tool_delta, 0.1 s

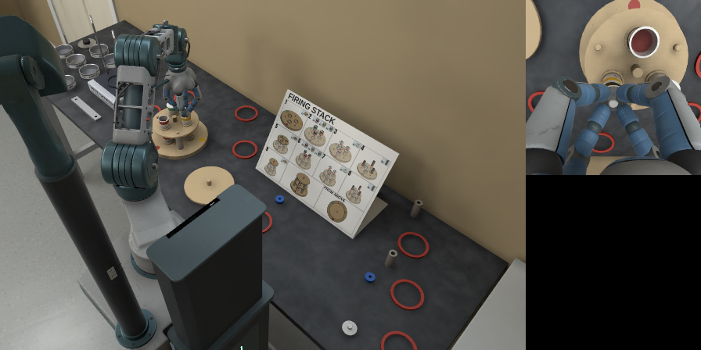R -270 988 1211, 0 100 0, 0 0 100, 19, tips 0 -19 157, 18 0 156, 0 20 157, -19 0 157. Base. Camera 1907, 0 74 67, 100 0 0

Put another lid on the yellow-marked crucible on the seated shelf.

R501498506500500500485t500511495i486500492m500482491r516500491 B500500500
